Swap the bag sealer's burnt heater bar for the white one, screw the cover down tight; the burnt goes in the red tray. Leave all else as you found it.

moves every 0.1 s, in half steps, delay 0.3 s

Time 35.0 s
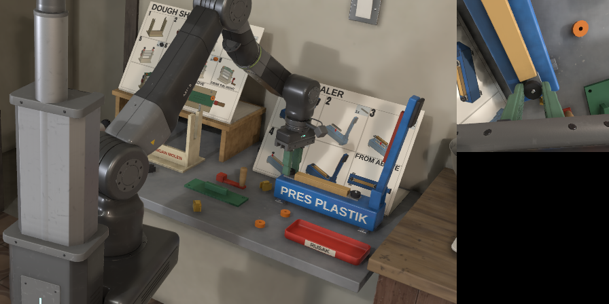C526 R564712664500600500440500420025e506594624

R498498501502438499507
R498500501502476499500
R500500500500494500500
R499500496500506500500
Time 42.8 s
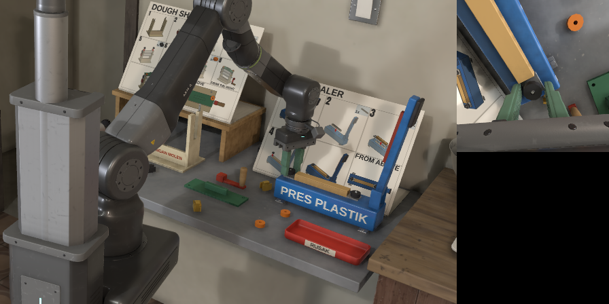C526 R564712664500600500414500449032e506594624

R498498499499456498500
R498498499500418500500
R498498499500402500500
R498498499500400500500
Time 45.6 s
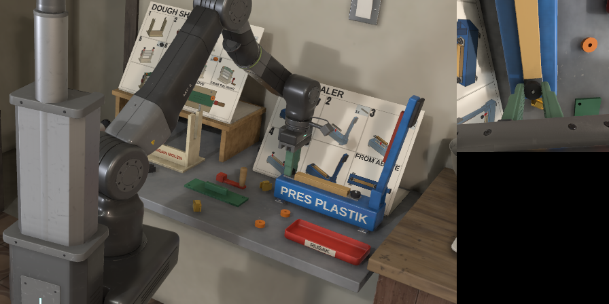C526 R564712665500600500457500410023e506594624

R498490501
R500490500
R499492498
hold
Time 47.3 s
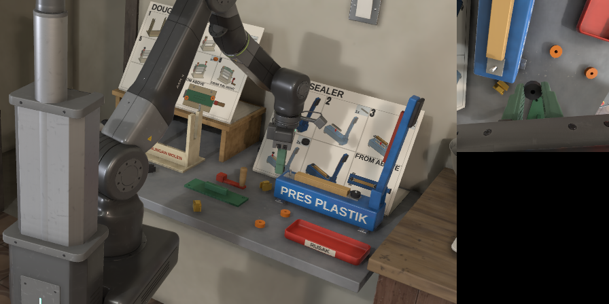C526 R553705649501600501476501403023e497582613

R495564495500516500500
R498546499
R498530499
R498516499
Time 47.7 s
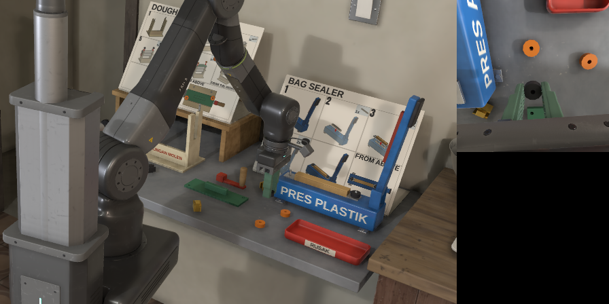C526 R549721643500600500450500413023e502587617

R498508501500502500517
R498504501
hold
hold
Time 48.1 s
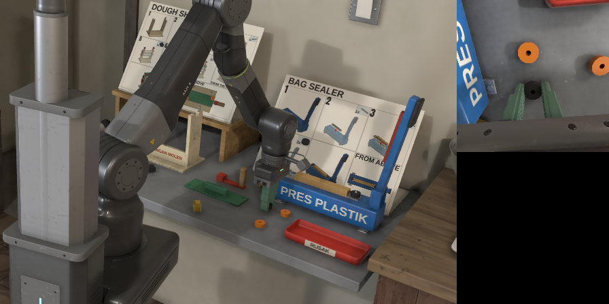C526 R549729643500600500448500415023e505591621

hold
hold
hold
hold
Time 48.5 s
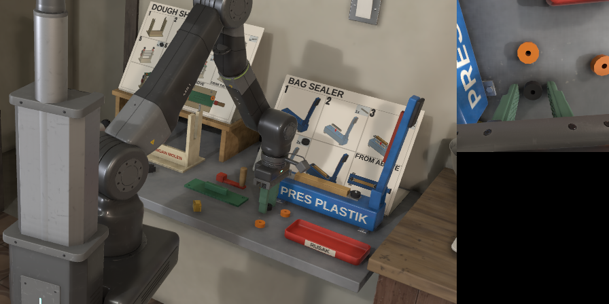C526 R549730643500600500447500415040e506592621

R498482499499500498503
R498462499
R498440501502502499500
R502424499500504500500
R512416499500508500503
R526420497500510500495
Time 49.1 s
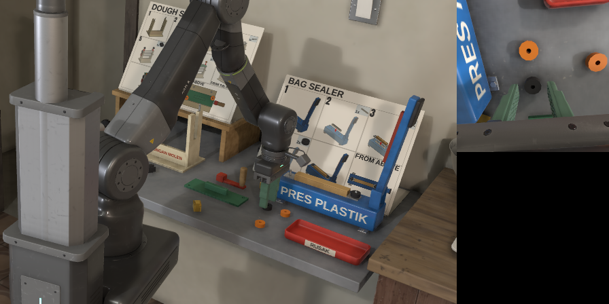C526 R549722643501600500446500416040e502587618

R548438493500512500500
R568458492500512500500
R587478491500514500500
R595492493500514500500
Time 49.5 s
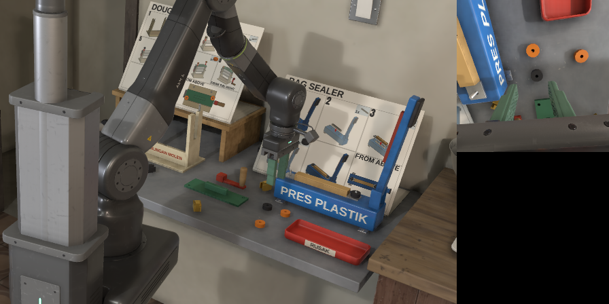C526 R553707643501600500442500419043e498581611

R595500493500514500500
R594502493500516500500
R594502493500514500500
R592498494499512498500
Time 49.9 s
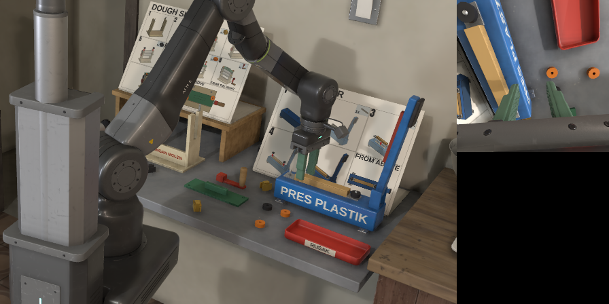C526 R575703641500600500432500426038e509587610

R581498493499510498500
R566498492499508498500
R548498495
R531498498502502499500
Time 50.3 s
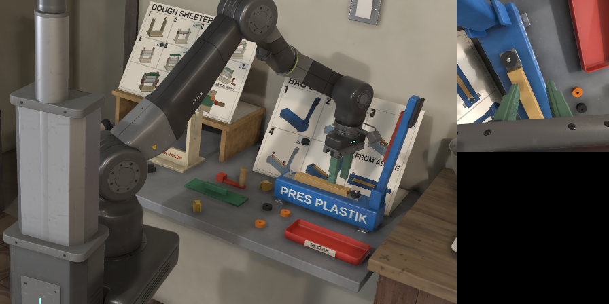C526 R593703640500600500426500433038e519595611

R516498498502502499500
R507498496
hold
R500498500
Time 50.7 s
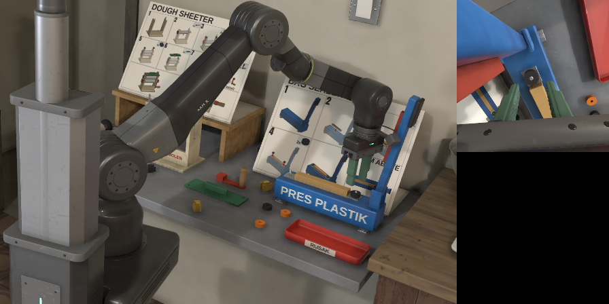C526 R603704640500600500424500435038e526602611

hold
R498498499
R498500499
R498514499
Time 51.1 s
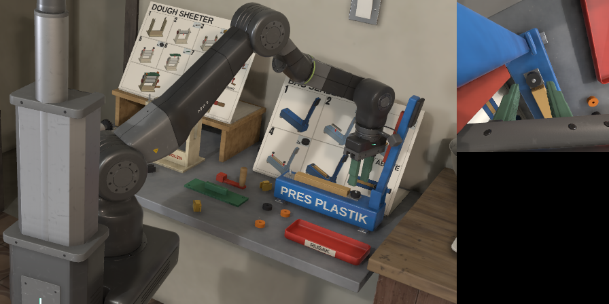C526 R604704639500600500424500435038e527602611

R495532497
R495538497
R498532499
R498520499
R498510499
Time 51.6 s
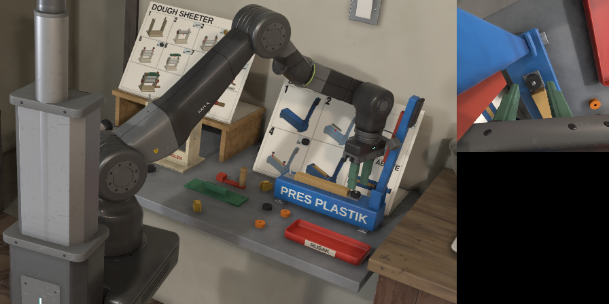C526 R604707639500600500424500435038e528604612

hold
hold
R498498499500500500475
hold
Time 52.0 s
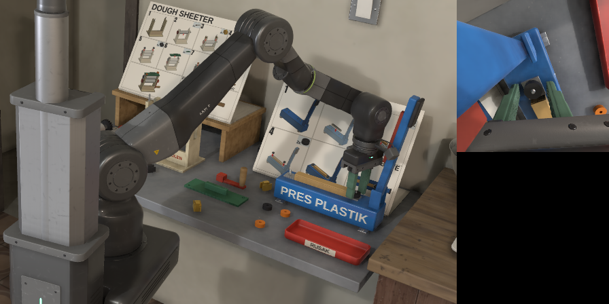C526 R604713639500600500424500435038e529606612

R498500499
hold
hold
hold
R498500499500468500500
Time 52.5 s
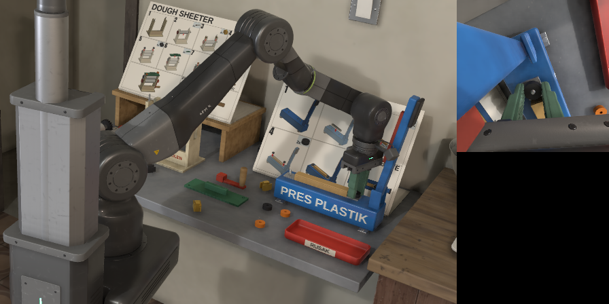C526 R604713639500600500424500435024e529606613

R498500501500434500500
R498500499500422500500
R498500499500422500500
R496500499502422499500
R496500499502428499514
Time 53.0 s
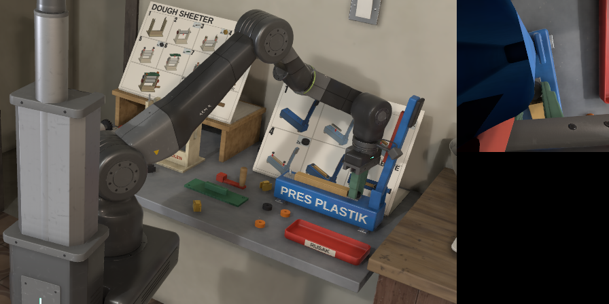C526 R604713639500600500441500419023e529606613

R496500499500452500509
R496500499500480500500
R498500499500494500500
R496498501500506500500
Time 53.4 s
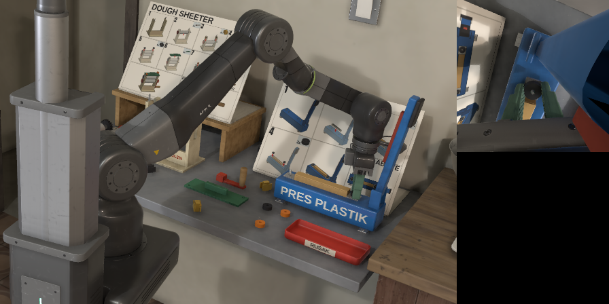C526 R604713639500600500495500400023e529606613

R498498501500542500500
R498496499500582500500
R498498499500598500500
R498498499499600498500
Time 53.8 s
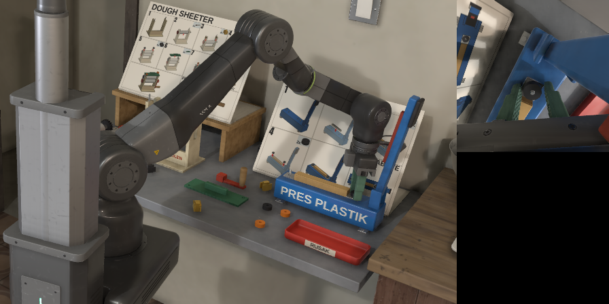C526 R604713639500600500498500400032e529606613

R498498499499602498500
R498498499502596499481
R499498498502562499500
R499496498500526500500
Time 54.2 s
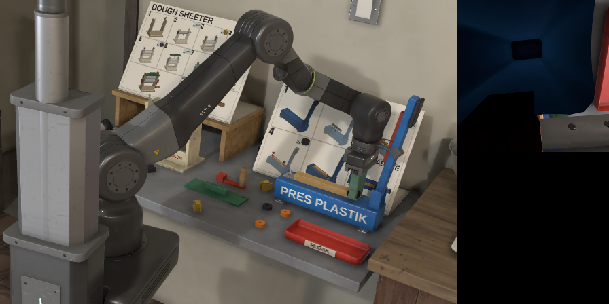C526 R604713639500600499431500427032e529606613

hold
R496498499500494500500
R496498499500456500500
R496498499500418500500
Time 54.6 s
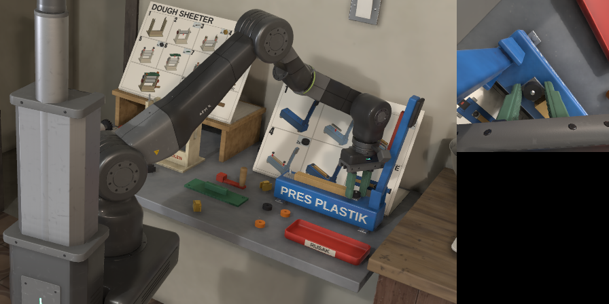C526 R604713639500600500409500459026e529606613

R498498499500400500500
R498498499500396500500
R496498499500398500500
R496498499500406500514
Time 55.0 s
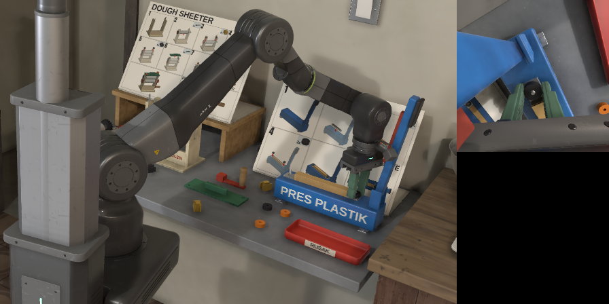C526 R604713639500600500433500426025e529606613

R496498499500438500507
R496498499500474500500
hold
R496498499500506500500
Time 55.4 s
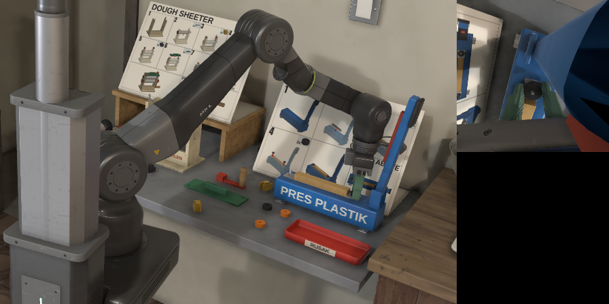C526 R604713639500600500492500400025e529606613

R498498501500544500500
R498498501500582500500
R499498498500598500500
R499498498500602500500
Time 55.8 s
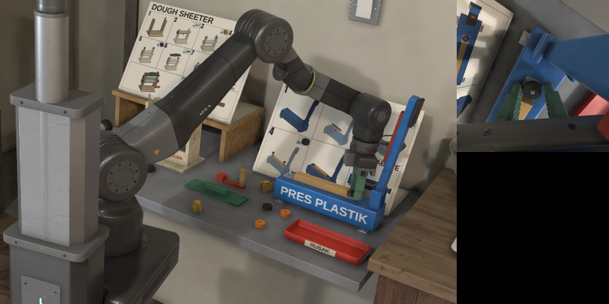C526 R604713639500600500498500400032e529606613

R498498499499602498500
R498496499499594498481
R498496499502560499500
R498498499502526499500
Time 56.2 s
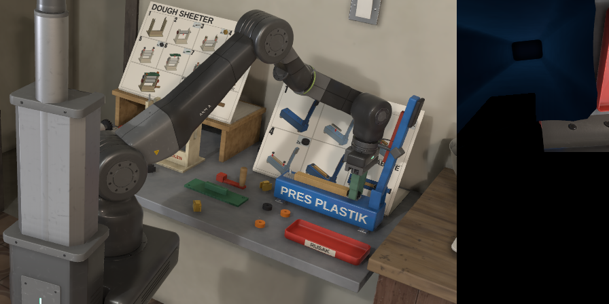C526 R604713639500600499431499428032e529606613

hold
R498498499500494500500
R498496499500456500500
R498496499500418500500
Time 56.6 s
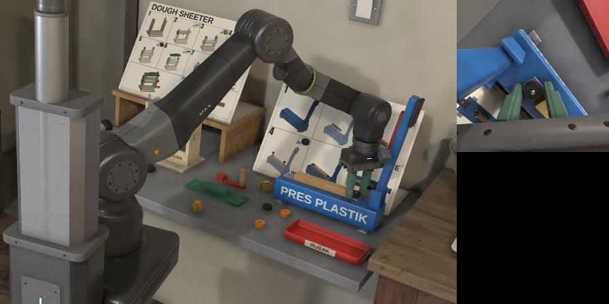C526 R604713639500600500409500458032e529606612

R498496499500402500500
R498496499500400500500
R498496499500398500500
R498496499500404500514
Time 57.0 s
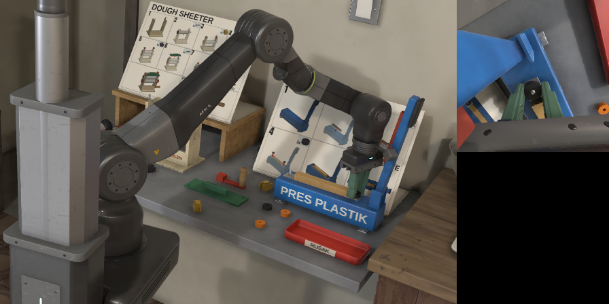C526 R604713639500600500427500432023e529606612

R498496499500438500509
R498498499500474500500
hold
R498498499500506500500
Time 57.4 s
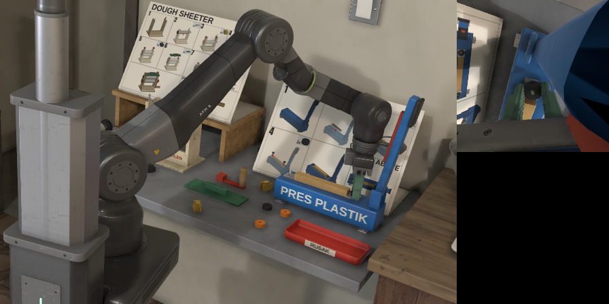C526 R604713639500600500493500400023e529606613

R498498499500544500500
R498498499500582500500
R498498499499598498500
R498498501499602498500
